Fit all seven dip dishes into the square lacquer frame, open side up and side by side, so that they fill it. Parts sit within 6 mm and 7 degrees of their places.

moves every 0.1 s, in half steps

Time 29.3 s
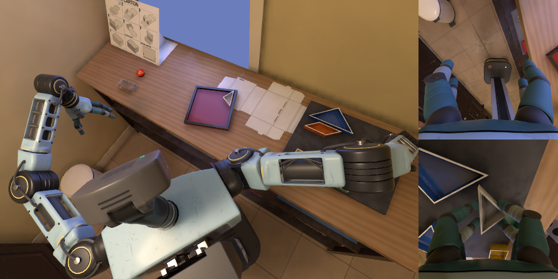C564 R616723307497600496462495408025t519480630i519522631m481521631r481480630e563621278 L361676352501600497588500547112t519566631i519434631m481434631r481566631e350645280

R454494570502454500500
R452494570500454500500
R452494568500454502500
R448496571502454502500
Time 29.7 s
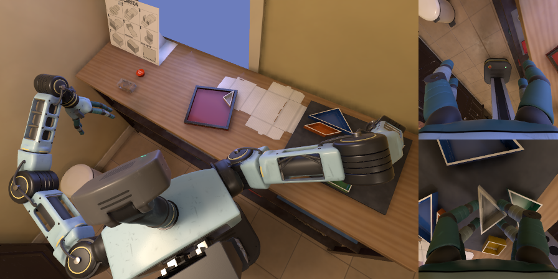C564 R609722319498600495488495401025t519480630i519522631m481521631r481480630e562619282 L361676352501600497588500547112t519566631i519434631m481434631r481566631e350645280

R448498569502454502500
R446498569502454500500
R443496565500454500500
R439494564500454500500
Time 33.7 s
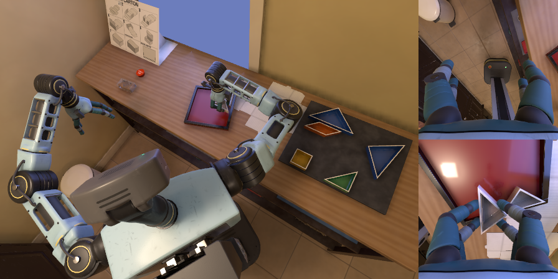C564 R482726392504600502549496587025t519480631i519522631m481520631r481480631e541679343 L361676352501600497588500547112t519566631i519434631m481434631r481566631e350645280

R433510498502462502500
R441510497502466502500
R453510497502472500500
R461510498500476500500
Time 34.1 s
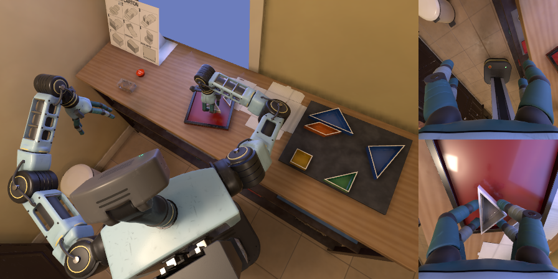C564 R471728392503600503529496596025t519480631i519522631m481520631r481480631e533682346 L361676352501600497588500547112t519566631i519434631m481434631r481566631e350645280

R471512496500482500500
R479510497500486502500
R487508496
R493506497
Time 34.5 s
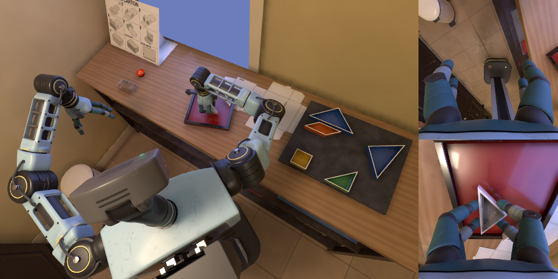C564 R467730392502600503520496598025t519480631i519522631m481520631r481480631e530683347 L361676352501600497588500547112t519566631i519434631m481434631r481566631e350645280

R496504499502498500500
hold
hold
hold
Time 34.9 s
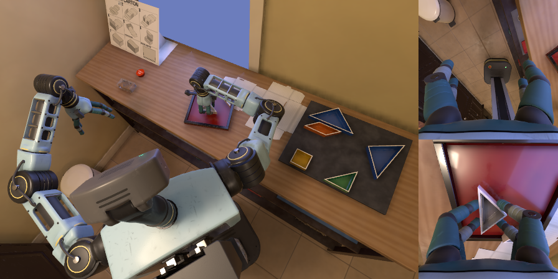C564 R466730392502600504519496598025t519480631i519522631m481520631r481480631e529683347 L361676352501600497588500547112t519566631i519434631m481434631r481566631e350645280

hold
R502502500500500502500
R502506502
R502512502
R502514500500502502500
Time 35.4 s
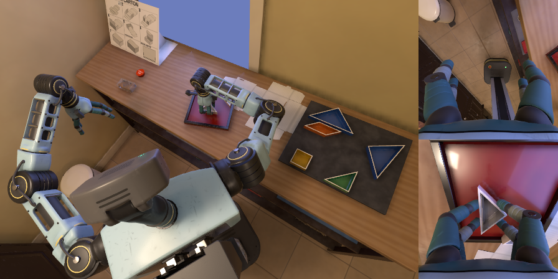C564 R466732392502600504519496598025t519480631i519522631m481520631r481480631e530684347 L361676352501600497588500547112t519566631i519434631m481434631r481566631e350645280

R502514498
R500512498502500502500
R500508498
hold
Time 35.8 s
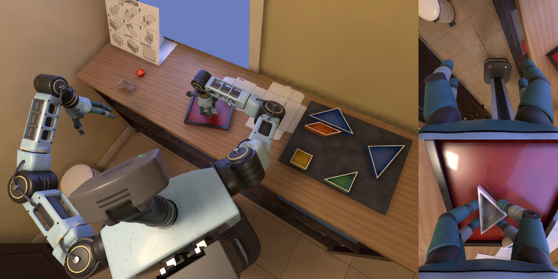C564 R466734392501600505520495598025t519480631i519522631m481520631r481480631e530684347 L361676352501600497588500547112t519566631i519434631m481434631r481566631e350645280

hold
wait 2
R501500496
R501500496500502498500
R499502496
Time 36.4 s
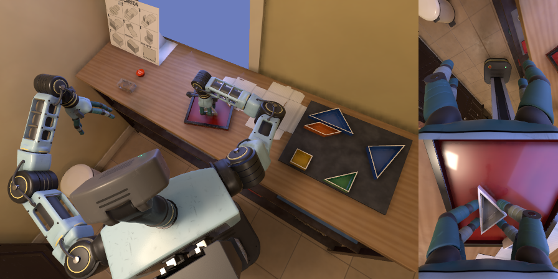C564 R467735392501600505520495598025t519480631i519522631m481520631r481480631e530684346 L361676352501600497588500547112t519566631i519434631m481434631r481566631e350645280

R499502496
R497504496
hold
hold
hold
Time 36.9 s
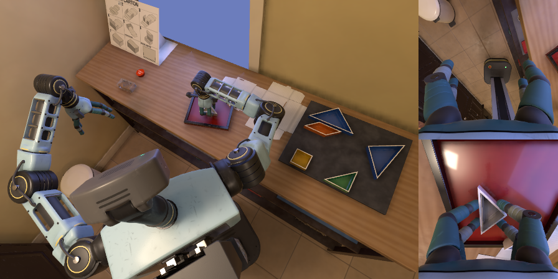C564 R466735392502600505520495598027t519479631i519523631m481521631r481479631e530685347 L361676352501600497588500547112t519566631i519434631m481434631r481566631e350645280

Rt500510497i500483494m500483493r500516494
Rt500503499i500494498m500494498r500506498
Rt500499500i500501500m500501500r500499500
Rt500497500i500503500m500503500r500497500
Rt500495500i500505500m500505500r500495500
Rt500492500i500507500m500507500r500493500
Rt500494500i500506500m500506500
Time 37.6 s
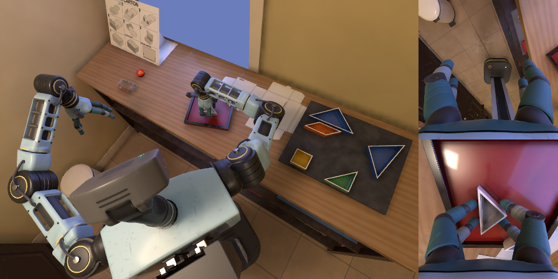C564 R466735392502600504520495598040t519472631i519528631m481527631r481473631e530685347 L361676352501600497588500547112t519566631i519434631m481434631r481566631e350645280

Rt500497500i500502500m500503500
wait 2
R502490498
R502478498
R506464497
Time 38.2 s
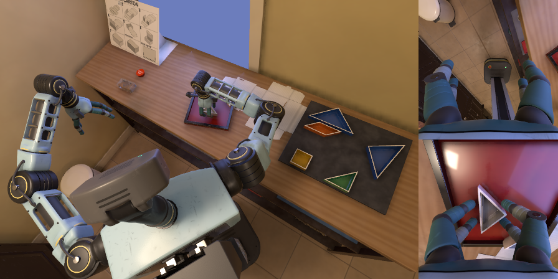C564 R466734392502600504520495598042t519471631i519529631m481529631r481471631e530684347 L361676352501600497588500547112t519566631i519434631m481434631r481566631e350645280

R508458499
R508466499
hold
hold
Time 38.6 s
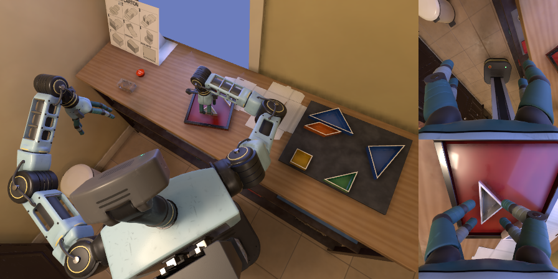C564 R467729392501600505520495598042t519471631i519529631m481529631r481471631e531682347 L361676352501600497588500547112t519566631i519434631m481434631r481566631e350645280

hold
hold
R526492498500502500500t500511500i500489500m500489500r500511500
R552486498500504500500
R585480497500506500500t500510500i500489500m500489500r500511500
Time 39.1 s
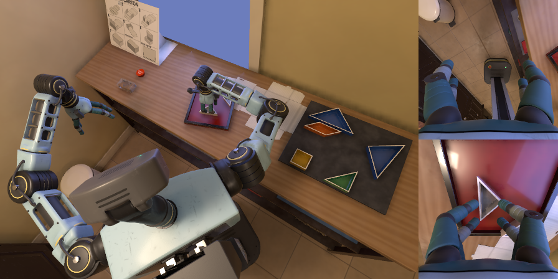C564 R471728392502600504521495598027t519479631i519522631m481522631r481478631e534681346 L361676352502600497588500547112t519566631i519434631m481434631r481566631e350645280

R604480492500508500500t500503499i500495499m500495499r500505499
R618484490498510498500t500502500i500497500m500497500r500503500
R623488485498510498500t500504499i500495498m500494498r500506498
R627488483498510498500t500509497i500487495m500487495r500513495
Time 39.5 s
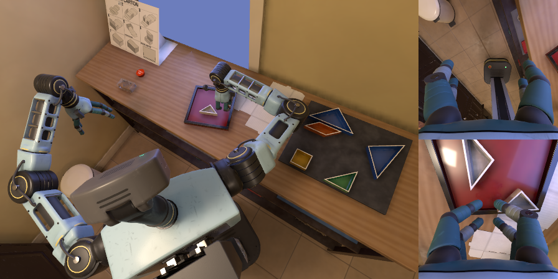C564 R490725391502600504526496596016t519484630i519516630m481516630r481484630e548673340 L361676352501600497588500547112t519566631i519434631m481434631r481566631e350645280

R628486479498510498500t500501500i500498500m500498500r500502500
R628486475500510498500t500504499i500492498m500493498r500507498
R625488469500510500500t500496502i500506503m500507503r500493503
R622492467500510500500t500496502
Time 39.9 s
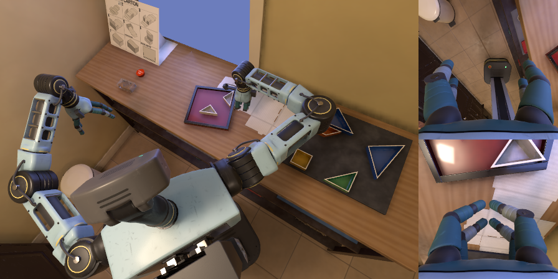C564 R511724387503600504532495595005t519488629i519509628m481509629r481490629e561655329 L361676352501600497588500547112t519566631i519434631m481434631r481566631e350645280

R622494465498510500500
R622496463498510500500r500497501
R622496461500510500500
R621498459500510498500
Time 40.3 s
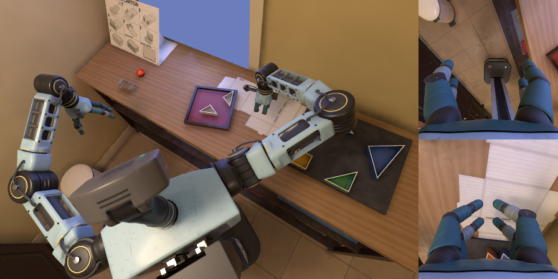C564 R532723381502600503537496593015t519484631i519515631m481516631r481484631e564635318 L361676352502600497588500547112t519566631i519434631m481434631r481566631e350645280

R621498455500510498500
R618498452500510498500
R617498446500510498500
R615500442500510500500
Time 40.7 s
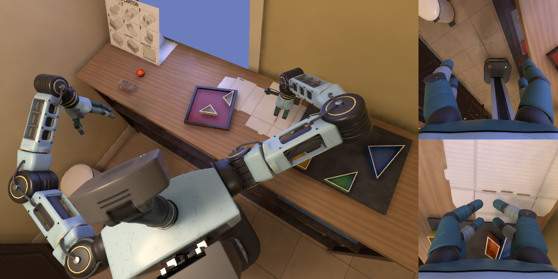C564 R553723374503600504543496590016t519484631i519516631m481516631r481484631e565627308 L361676352502600497588500547112t519566631i519434631m481434631r481566631e350645280

R612502438498510500500
R608504437498510500500
R602506436500510498500
R592508440500508498500
